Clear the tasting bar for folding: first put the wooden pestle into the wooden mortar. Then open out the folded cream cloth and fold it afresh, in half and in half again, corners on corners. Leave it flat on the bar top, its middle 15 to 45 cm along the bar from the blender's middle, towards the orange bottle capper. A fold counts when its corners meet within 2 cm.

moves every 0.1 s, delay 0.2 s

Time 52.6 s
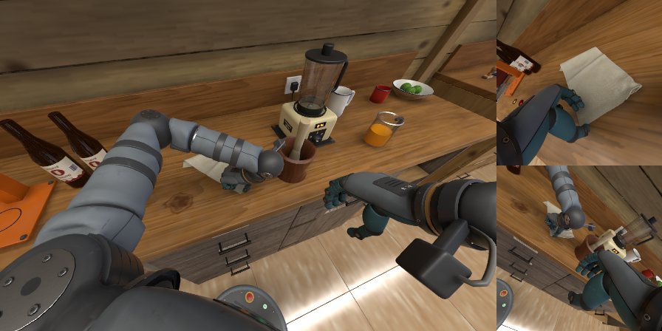C550 R541576286500600500466500594044t515518624i521576625m504576625r488577622l473579609e605540227 L488619331500600500584500446032t515477624i524430626m507430625r490460566l479461559e447554322

Lt500496500i500506500m500504501
Lt500496500i500506500m500504501
Lt500495500i500506500m500505500
Lt500495500i500507500m500505500
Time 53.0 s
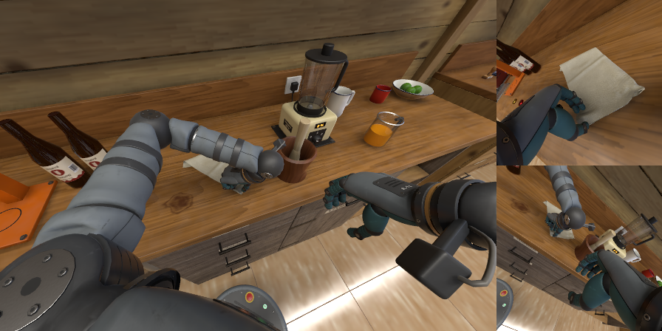C550 R541576286500600500466500594044t515518624i521576625m504576625r488577622l473579609e605540227 L488619331500600500584500446021t515472624i524437626m507435625r490460566l479461559e447554322

Lt500495500i500507500m500505500
Lt500495500i500507499m500505500
Lt500495500i500507499m500505500
Lt500495500i500507499m500505500
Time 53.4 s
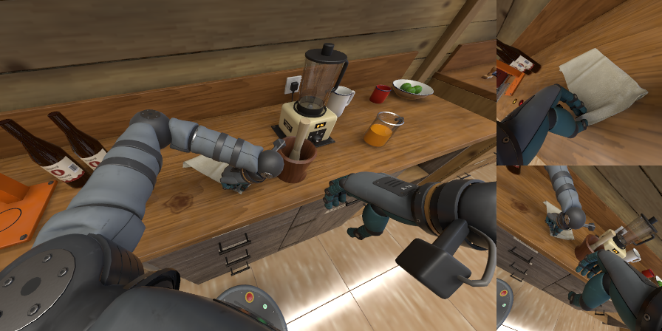C550 R541576286500600500466500594044t515518624i521576625m504576625r488577622l473579609e605540227 L488619331500600500584500446007t515466625i524446626m507442625r490460566l479461559e447554322

Lt500495500m500505501
Lt499495500i499505499m500504500
Lt500493499m500505500
Lm500506500
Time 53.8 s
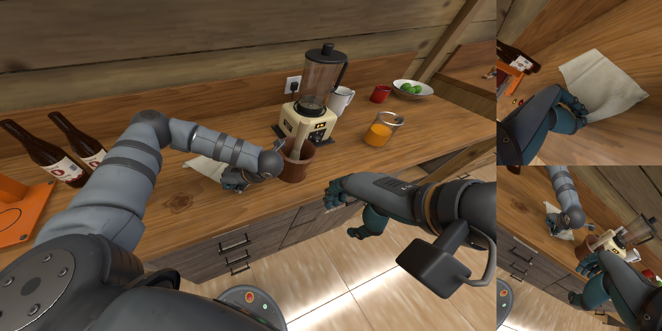C550 R541576286500600500466500594044t515518624i521576625m504576625r488577622l473579609e605540227 L488619331500600500584500446000t515463625i525450626m507447626r490460566l479461559e447554322

Lt500497499m500504500
Lt500490497i498504498m499503498
Lt501485496i498506498m499504497r500500497l500500498
Lt501482494i498508497m499506496l501500497
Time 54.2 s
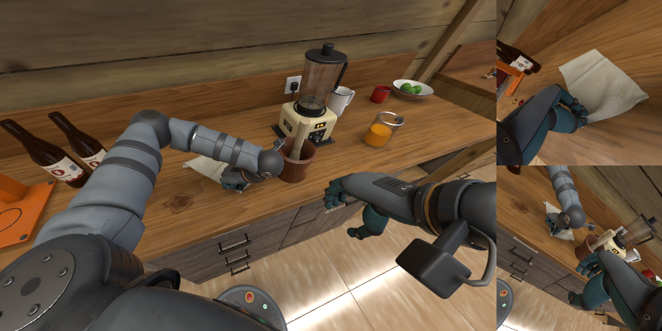C550 R541576286500600500466500594044t515518624i521576625m504576625r488577622l473579609e605540227 L488618331500600500584500446000t515464626i524450626m507449626r490460566l479461559e447554322

Lr500500497
Lr500500497l501499498
Lr500500497l501500498
Ll500500498
Lr500500497l500500498
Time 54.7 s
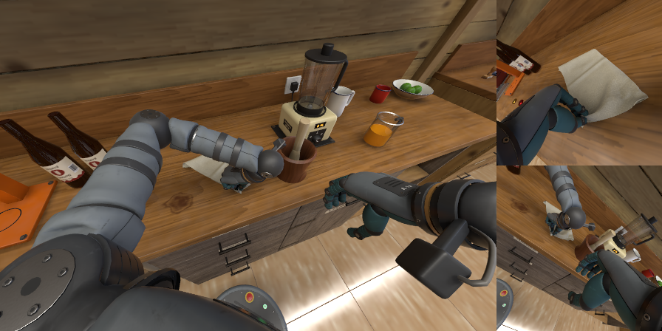C550 R541576286500600500466500594044t515518624i521576625m504576625r488577622l473579609e605540227 L488618331500600500584500446000t515462625i525452625m507448626r490460562l479460556e447554322

L498500499l500500498
L496493501500502500500r500499497l500499498e497491500
L494485504500504500500l500499498e494481500
L492480506500505500500e493476498
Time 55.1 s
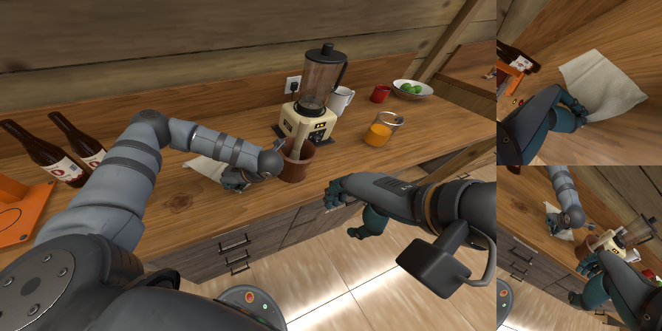C550 R541576286500600500466500594044t515518624i521576625m504576625r488577622l473579609e605540227 L488618331500600500584500445000t515462625i525452625m507448626r490460558l479460553e446552321

L492480506500505500500r500499499l500499499e491477498
L495486503500503500500l500499499
Lr500499499
Lr500499499
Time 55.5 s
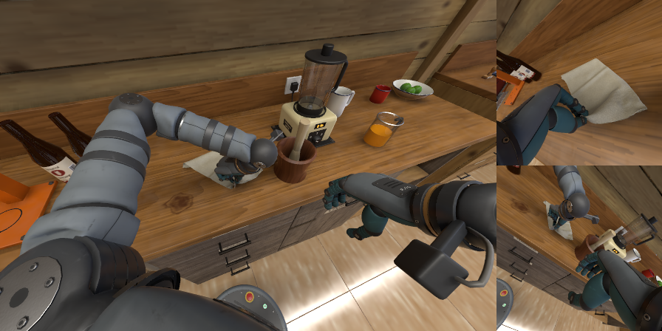C550 R541578286500600500466500594044t515518624i521576625m504576625r488577622l473579609e605541227 L485612334500600500580500440000t515462625i525452625m507448626r490459557l478458551e442545321

hold
Lr499499499
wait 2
L504504496499499499500e504498501
L509509492498498497500e511495501
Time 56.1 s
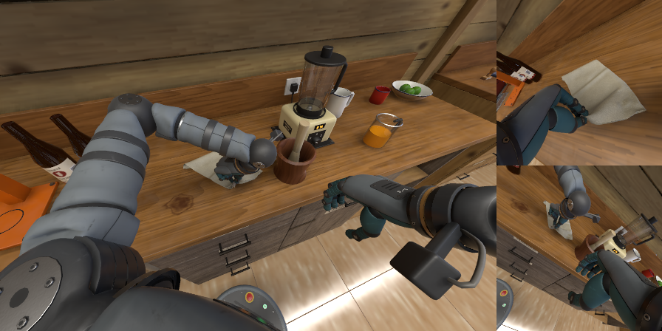C550 R541578286500600500466500594044t515518624i521576625m504576625r488577622l473579609e605541226 L485612333500600500580500440000t515462625i525452625m507448626r490457556l478458551e442545321

L509512491498497496500
L506511493498497496500
L501510496498498498500
L497508500
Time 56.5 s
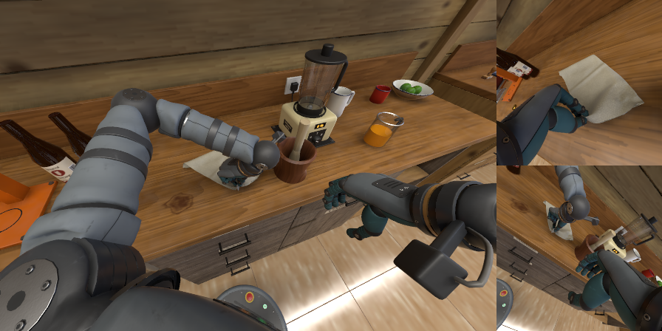C550 R541577286500600500466500594044t515518624i521576625m504576625r488577622l473579609e605540227 L489615330505600497582494443000t515462625i525452625m507448626r490457556l478458551e445544321

L494507502
L494506503
L496504502
L498502500
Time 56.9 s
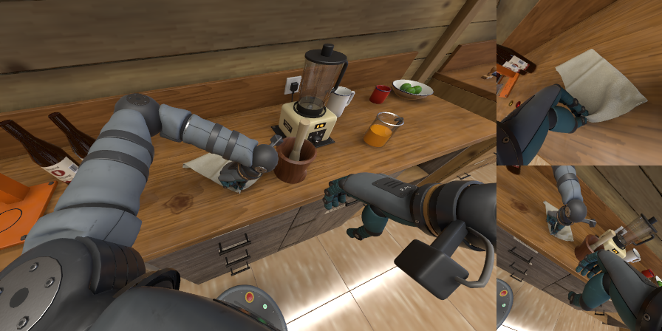C550 R541577286500600500466500594044t515518624i521576625m504576625r488577622l473579609e605540227 L488618331505600496582493444000t515462625i525452625m507448626r490457556l478458551e444546321

hold
L499500499
Li497506498
L501500498t501488496i497503499m499504498r500500501l500501501
L503500497t501498498i499494501m499496499r500502506l501501504
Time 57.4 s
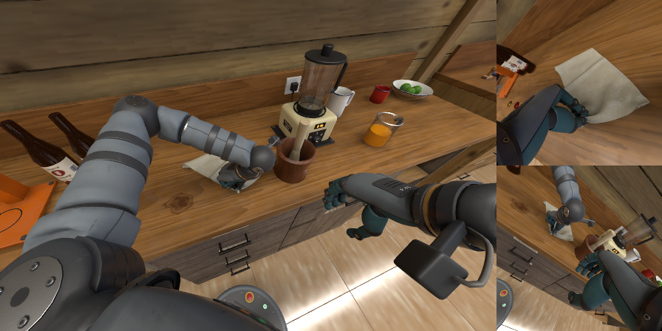C550 R541577286500600500466500594044t515518624i521576625m504576625r488577622l473579609e605540227 L487619332505600496582493444000t515462625i525452625m507448626r490457556l478458551e444546321

L504500496t500506499i499487501m500490500r500502505l500501505
L504500496t501508499i500486501m500489500r500502508l501502507
Lt500509500i500486499m500491500
Lt500504500i500489498m500496500r500500504
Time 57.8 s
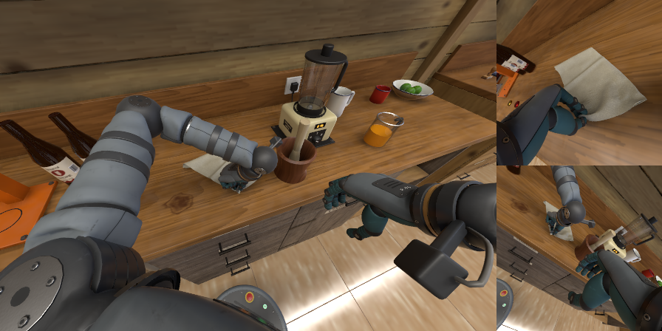C550 R541577286500600500466500594044t515518624i521576625m504576625r488577622l473579609e605540227 L489619331505600496582493444009t515466624i524443626m506440625r490460562l478460556e446546321

Lm500499500
Li500497499
Li500503500
Li500504501
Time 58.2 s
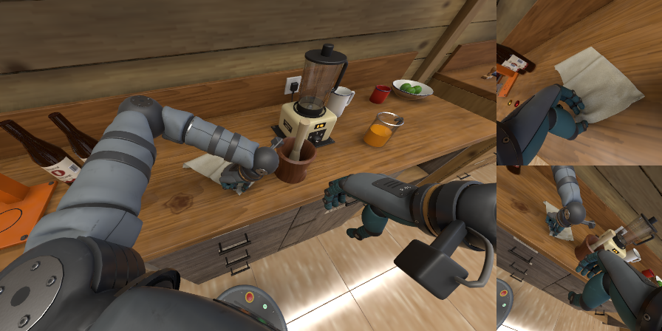C550 R541577286500600500466500594044t515518624i521576625m504576625r488577622l473579609e605540227 L489619330505600496582493444020t515470624i524432624m506437625r490460566l479461559e446546321

L500498499i500504501
L500495499
L499493499
L498496497
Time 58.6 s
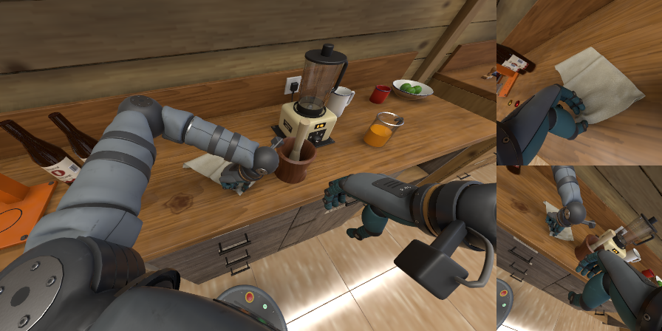C550 R541577286500600500466500594044t515518624i521576625m504576625r488577622l473579609e605540227 L489618330505600496582493444018t515470624i524436625m506437625r490460566l479461559e446546321

L497499496
L496500497
L496500499
hold
